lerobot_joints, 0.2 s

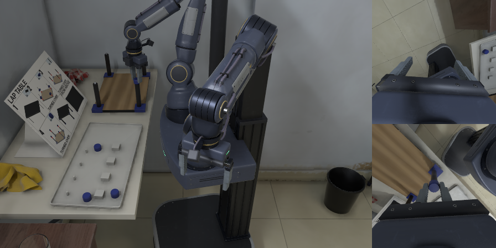R joints 18 -15 1 133 -23 58 139, 239 -313 165, 0 0 -100, -59 81 0, 29. L joints 34 -29 -17 113 -21 80 2, 123 448 268, 0 0 -100, 78 -62 0, 110. Torso joints 506. Base. Camera 303 1082 918, -16 -79 -59, -98 20 0
{"right_j1.pos": 17.9, "right_j2.pos": -15.3, "right_j3.pos": 1.3, "right_j4.pos": 133.2, "right_j5.pos": -22.6, "right_j6.pos": 58.1, "right_j7.pos": 138.5, "right_grip.pos": 26, "left_j1.pos": 34.5, "left_j2.pos": -29.4, "left_j3.pos": -17.0, "left_j4.pos": 112.9, "left_j5.pos": -21.0, "left_j6.pos": 79.8, "left_j7.pos": 1.8, "left_grip.pos": 100, "t1.pos": 505.7, "forward.pos": 0.0, "left.pos": 0.0, "turn_left.pos": 0.0}

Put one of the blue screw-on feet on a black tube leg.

{"right_j1.pos": 20.7, "right_j2.pos": -15.1, "right_j3.pos": 3.4, "right_j4.pos": 133.6, "right_j5.pos": -21.6, "right_j6.pos": 57.1, "right_j7.pos": 152.5, "right_grip.pos": 39, "left_j1.pos": 34.5, "left_j2.pos": -29.4, "left_j3.pos": -17.0, "left_j4.pos": 112.8, "left_j5.pos": -20.9, "left_j6.pos": 79.9, "left_j7.pos": 1.8, "left_grip.pos": 100, "t1.pos": 505.3, "forward.pos": 0.2, "left.pos": 0.1, "turn_left.pos": 0.0}
